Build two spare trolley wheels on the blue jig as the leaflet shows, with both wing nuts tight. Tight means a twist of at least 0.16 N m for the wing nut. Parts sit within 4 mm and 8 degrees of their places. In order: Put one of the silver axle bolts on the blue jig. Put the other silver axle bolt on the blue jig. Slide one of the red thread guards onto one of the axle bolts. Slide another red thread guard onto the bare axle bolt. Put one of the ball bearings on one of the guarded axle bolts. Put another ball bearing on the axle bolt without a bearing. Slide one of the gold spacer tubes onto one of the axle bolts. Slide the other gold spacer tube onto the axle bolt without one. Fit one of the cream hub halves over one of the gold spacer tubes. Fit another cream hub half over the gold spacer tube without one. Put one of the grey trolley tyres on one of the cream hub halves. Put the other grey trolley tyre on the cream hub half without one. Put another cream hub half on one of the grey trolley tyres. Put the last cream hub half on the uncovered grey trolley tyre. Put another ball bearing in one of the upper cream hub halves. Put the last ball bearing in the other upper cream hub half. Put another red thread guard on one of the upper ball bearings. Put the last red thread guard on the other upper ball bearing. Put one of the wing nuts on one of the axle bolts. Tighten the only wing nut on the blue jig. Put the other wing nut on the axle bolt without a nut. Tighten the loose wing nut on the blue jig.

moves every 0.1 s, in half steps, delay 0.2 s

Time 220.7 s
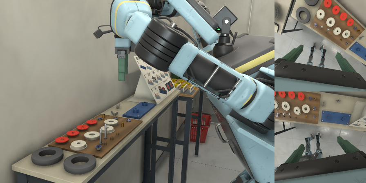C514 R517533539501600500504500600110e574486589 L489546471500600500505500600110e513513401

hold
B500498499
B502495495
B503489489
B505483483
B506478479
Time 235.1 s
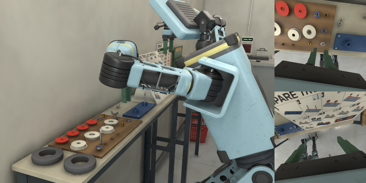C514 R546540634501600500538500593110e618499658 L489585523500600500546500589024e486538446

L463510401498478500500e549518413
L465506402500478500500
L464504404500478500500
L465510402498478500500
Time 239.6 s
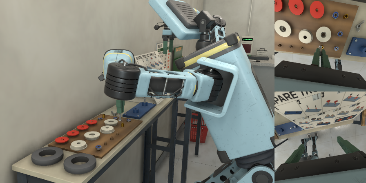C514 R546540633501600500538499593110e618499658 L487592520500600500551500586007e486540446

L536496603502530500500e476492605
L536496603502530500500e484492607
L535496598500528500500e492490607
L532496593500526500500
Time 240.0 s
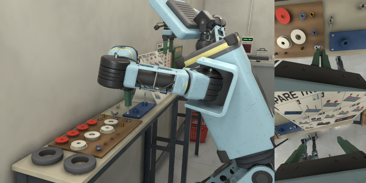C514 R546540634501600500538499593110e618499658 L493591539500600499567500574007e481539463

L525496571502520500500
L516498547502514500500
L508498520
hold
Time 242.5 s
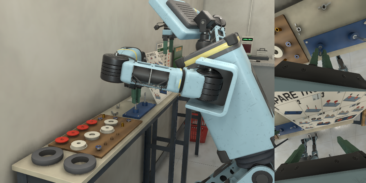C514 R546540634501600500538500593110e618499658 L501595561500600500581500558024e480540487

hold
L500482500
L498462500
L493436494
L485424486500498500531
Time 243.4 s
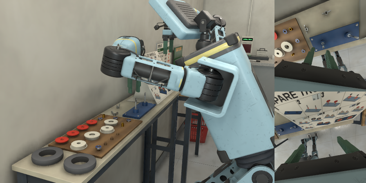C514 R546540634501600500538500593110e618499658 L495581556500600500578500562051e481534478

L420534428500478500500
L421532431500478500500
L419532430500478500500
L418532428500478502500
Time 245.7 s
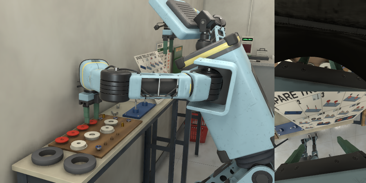C514 R546540633501600500538500593110e618499658 L453605520500600500547500588055e484548449

hold
L500500500500500500460
L500500500500500500460
L500500500500500500460
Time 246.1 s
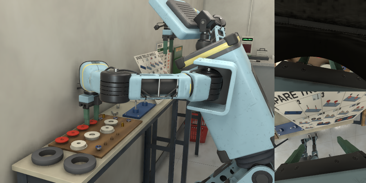C514 R546540633501600500538500593110e618499658 L454606520500600500547500588055e484549449

L500500500500500500490
L500500500500500500490
L500500500500500500490
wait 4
L503486503
L510470510
L529466533498506500500
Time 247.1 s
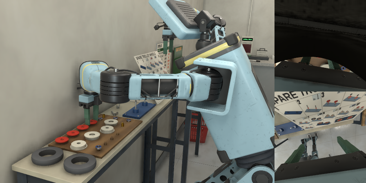C514 R546540633501600500538500593110e618499658 L454606520500600500547500589047e484549449

L546470558498512500500
L559476575500514500500e486480552
L566480581500514498500
L568482579500514498500
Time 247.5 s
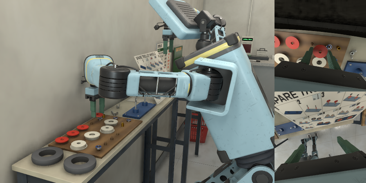C514 R546540634501600500538500593110e618499658 L463599531500600500552500585047e482545456

L568484579500514498500
L566482581500514500500
L567482583500514500500
L570482581500514500500e501482578
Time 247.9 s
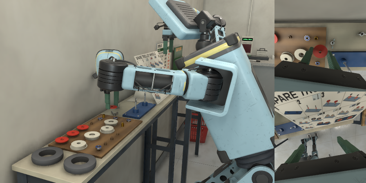C514 R546540633501600500538499593110e618499658 L475595546500600500560500580047e480543467

L568482581502514500500e506482583
L566482581502514500500e510484582
L568484579500514498500e515486587
L568482581500514498500
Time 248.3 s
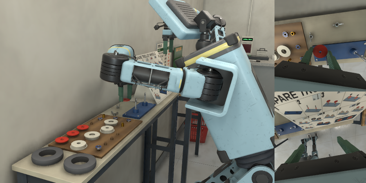C514 R546540634501600500538499593110e618499658 L490591563500600500568500573047e480540484

L568484581500514500500
L566486579500514500500
L561490573500512500500
L548494558502510500500
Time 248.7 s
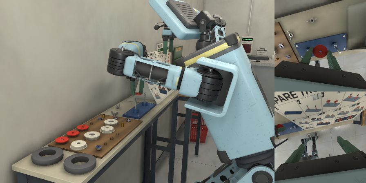C514 R546540634501600500538499593110e618499658 L505588580500600499575501566047e485537504

L532498538502508500500
L514498518
hold
hold
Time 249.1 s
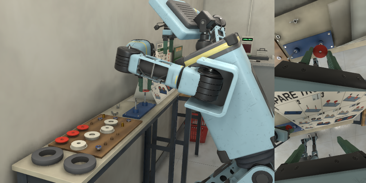C514 R546540634501600500538500593110e618499658 L514587591500600499580500560047e491536517

hold
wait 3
L500508500
L500514500
L500518500
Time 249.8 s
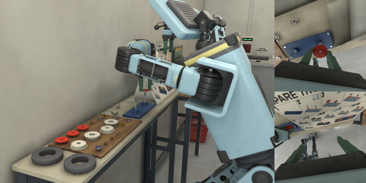C514 R546540633501600500538500593110e618499658 L514587591500600500580500560047e491536518

L498516500
hold
hold
L500500500
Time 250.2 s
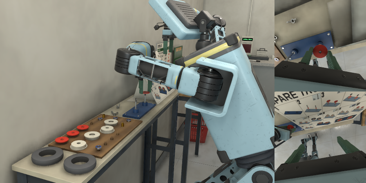C514 R546540634501600500538500593110e618499658 L514590591500600499580500561047e491538518

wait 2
L500514500
L500530500
L500544500
L500550500
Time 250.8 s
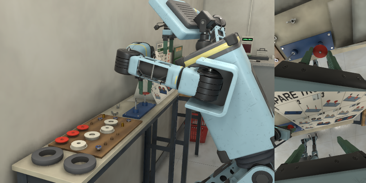C514 R546540633501600500538500593110e618499658 L513592591500600499580500561047e490540518

L500542500
L502528500500500500514
L500514500500500500511
hold
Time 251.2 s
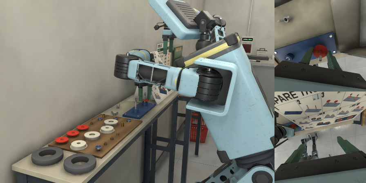C514 R546540634501600500538500593110e618499658 L514601591500600499580500560047e490544518

hold
hold
hold
L500482500
L500462498e502472498
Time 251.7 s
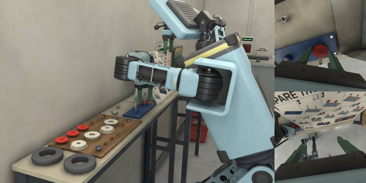C514 R546540633501600500538500593110e618499658 L514603591500600499580500560058e490545518

L494434490500498500500
L484418478500496500500
L468430460500492500500
L454458442500490500500
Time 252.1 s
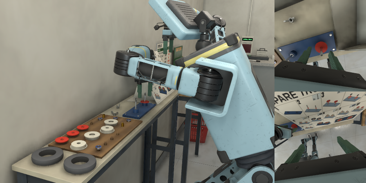C514 R546540634501600500538500593110e618499658 L512590589500600500579500562058e489537515

L443488426500488500500
L437504418500486500500
L436514414500486500500
L436516414500486500500e480510407
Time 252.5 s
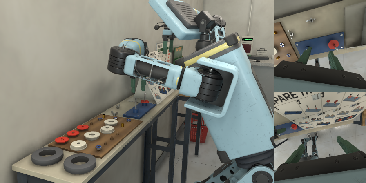C514 R546540634501600500538500593110e618499658 L500585574500600500573500568058e483536499

L434516413498484500500e486506407
L432514413498484500500e492508408
L434516413500484500500e498514409
L434516413500486500500e502512410
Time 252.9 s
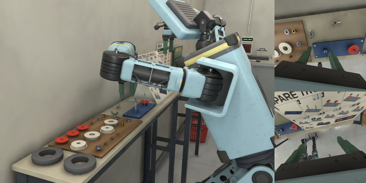C514 R546540633501600500538500593110e618499658 L488588558500600500566500575058e480538484

L434514413500486500500
L436514414498486500500
L436514414498484502500
L434516413500484502500
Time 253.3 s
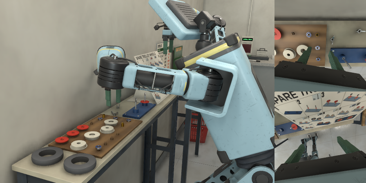C514 R546540633501600500538500593110e618499658 L474591539501600501557499582058e481541464

L434516413500484500500
L434514413500486500500
L435514416500486502500e519506451
L440514421500486502500e520502455
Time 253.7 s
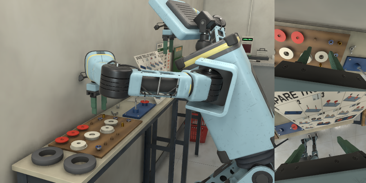C514 R546540633501600500538500593110e618499658 L458595518500600501546499589058e485545446

L453510438500490500500
L469508458498494500500
L484504480498496500500
hold
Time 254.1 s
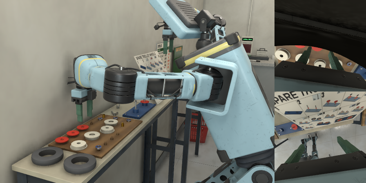C514 R546540633501600500538499593110e618498658 L447597505500600500539499592058e488546439

hold
hold
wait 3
L500508500
L500520500
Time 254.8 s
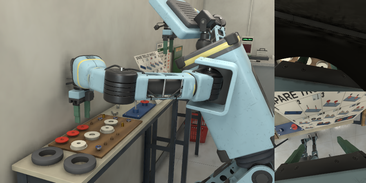C514 R546540634501600500538500593110e618498658 L447597504500600500539500592058e488546439

L500532500500500502500
L500536502
L500530500
L502522500
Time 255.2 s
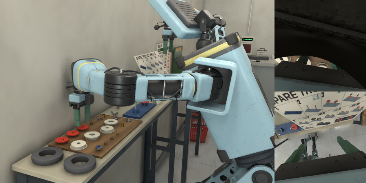C514 R546540633501600500538500593110e618498658 L447602505499600500539500592058e488547439

L500512500
L500504500
hold
L500500500500500500460
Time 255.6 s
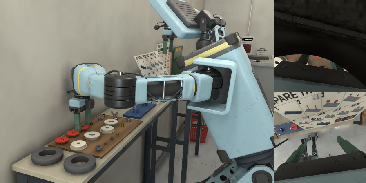C514 R546540633501600500538500593110e618498658 L447606505499600500539500592058e488549439

L500500500500500500460
L500500500500500500460
L500500500500500500490
L500500500500500500490
L500500500500500500490
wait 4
L502486502
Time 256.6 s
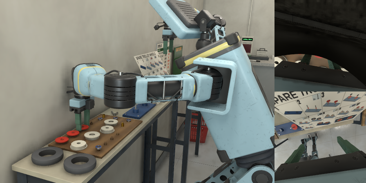C514 R546540633501600500538500593110e618498658 L447606505499600500539500592047e488549439

L508472508
L528466529500508500500
L548468552500514500500
L561472567500518500500e487482528
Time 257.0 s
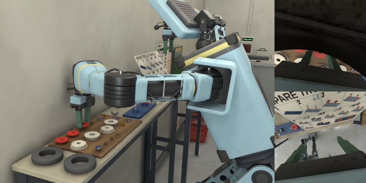C514 R546540633501600500538500593110e618498658 L450602507499600500541500591047e488548440

L566476570500520498500e486478534
L571480574500520498500
L569478573500518500500
L571480576500520500500
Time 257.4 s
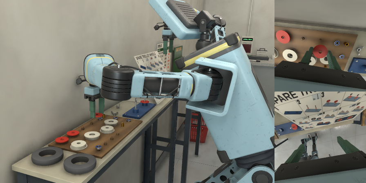C514 R546540633501600500538500593110e618499658 L463596522499600500553500585047e485544447

L569478575500520498500
L569478573500520498500
L569478573500518498500e488480569
L569480573500518500500e491478574
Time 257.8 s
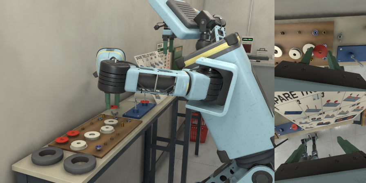C514 R546540634501600500538499593110e618499658 L477592536500600500563500577047e482542457

L571482574500520500500e496480579
L568486573500520500500
L563490568500518498500
L550494552502514498500
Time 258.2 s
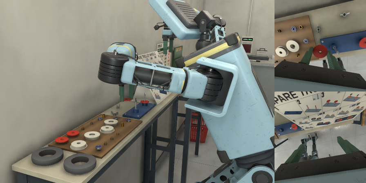C514 R546540634501600500538499593110e618499658 L492588551499600499574501567047e480538473

L532498532502508500500
L515500514500504500500
hold
hold
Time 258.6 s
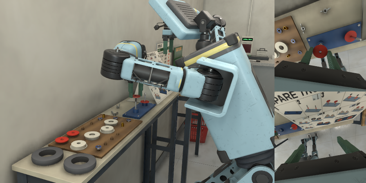C514 R546540634501600500538500593110e618499658 L501587561499600500579500561047e481537486

L498500500
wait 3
L500506500
L500512500
L500516500
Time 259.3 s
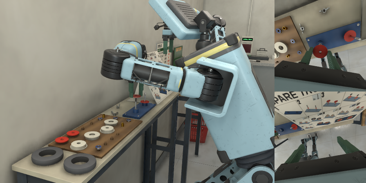C514 R546540633501600500538500593110e618499658 L501587561500600500580500560047e481537487

L500516500
L500510500
hold
hold
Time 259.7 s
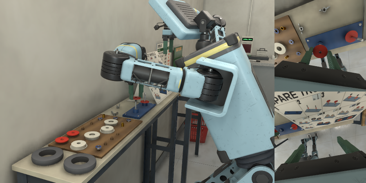C514 R546540633501600500538500593110e618499658 L501590561500600500580500560047e481538487

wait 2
L500514500
L500530500
L500544500
L500550500e497522497
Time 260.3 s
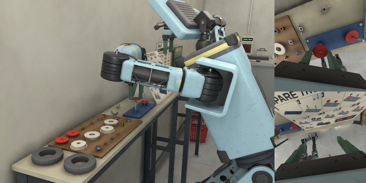C514 R546540633501600500538500593110e618499658 L501592561500600500580500560047e480540487

L500544500e498516500
L500528500502500500515
L500512500500500500511
L500504500
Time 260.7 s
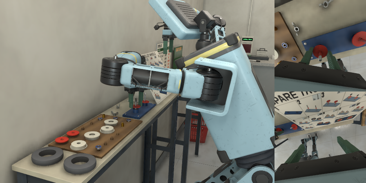C514 R546540633501600500538500593110e618499658 L501601561500600500580500560047e480544487

hold
hold
hold
L500486500
L500468500
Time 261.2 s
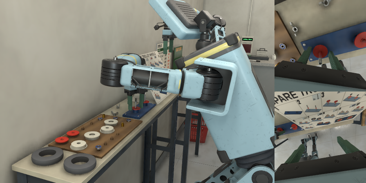C514 R546540634501600500538500593110e618499658 L501603561500600500580500560058e480544487

L500440500
L498422498
L498424491
L494440480500500500474
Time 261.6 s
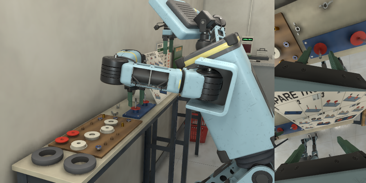C514 R546540634501600500538500593110e618499658 L501596561500600500580500560058e480541487

L489480459
L485520439e496506436
L480544424
L479550419
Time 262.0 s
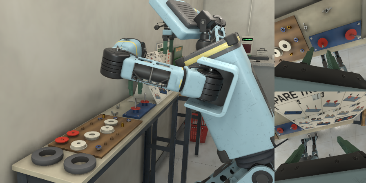C514 R546540634501600500538500593110e618499658 L500585555500600500580500560032e480536478

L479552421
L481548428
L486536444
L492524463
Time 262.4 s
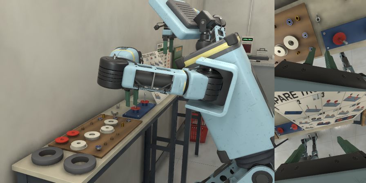C514 R546540633501600500538500593110e618499658 L496594540500600500580500560032e481542464

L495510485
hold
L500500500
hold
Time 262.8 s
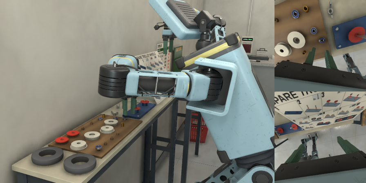C514 R546540633501600500538500593110e618499658 L494600532500600500580500560032e482546455

hold
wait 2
L491500512
L483500523
L479500528
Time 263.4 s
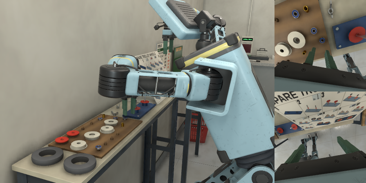C514 R546540633501600500538500593110e618499658 L493600532500600500580500560032e482546456

L480500526
L488500516
L497500505502500500500
hold
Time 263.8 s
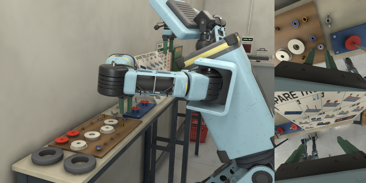C514 R546540634501600500538500593110e618499658 L489600537500600500580500560032e481546460

hold
hold
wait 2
L498506500e501494504
L498514500
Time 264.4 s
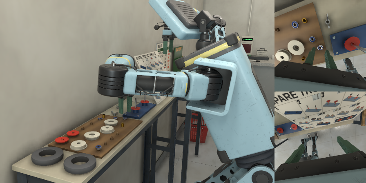C514 R546540634501600500538500593110e618499658 L489600537500600501580500561032e481546460

L500526502
L502534500
L500528500
L500520500
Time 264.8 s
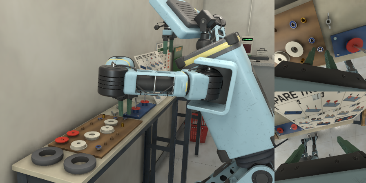C514 R546540634501600500538500593110e618498658 L489604538500600500580500561032e481546460

hold
hold
L500500500500500500468
hold
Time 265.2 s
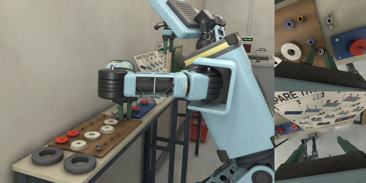C514 R546540633501600500538500593110e618498658 L489607538500600501580500561032e481549460

hold
hold
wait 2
L500486502
L503470507
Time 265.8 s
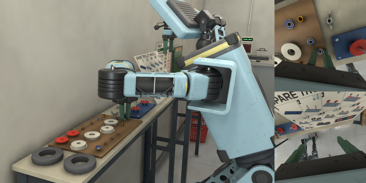C514 R546540633501600500538500593110e618498658 L489607538500600501580500561020e481549460

L509448523
L518434539
L526432557
L532438569e497458575
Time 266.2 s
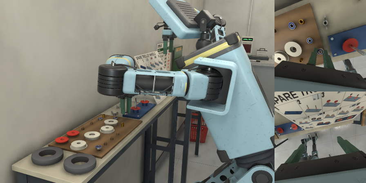C514 R546540633501600500538499593110e618498658 L490599541500600501580500561020e480546462

L536452576e503460585
L539464581
L540478587
L541492591
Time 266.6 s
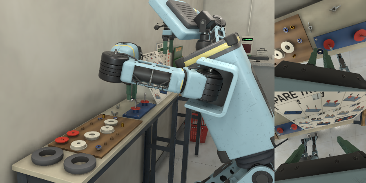C514 R546540633501600500538500593110e618499658 L497587556500600500580500561020e480538478

L541500591
L541502589500500500500
L540502587
L537500580
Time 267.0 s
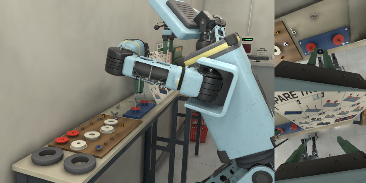C514 R546540634501600500538499593110e618499658 L506586575500600500580500561020e483536498

L527500562e528492556
L518500539
L506500518
hold
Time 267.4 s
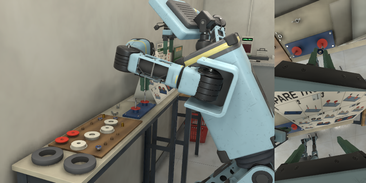C514 R546540634501600500538500593110e618499658 L513586591500600499579500561020e491535517

hold
hold
hold
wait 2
L500508498
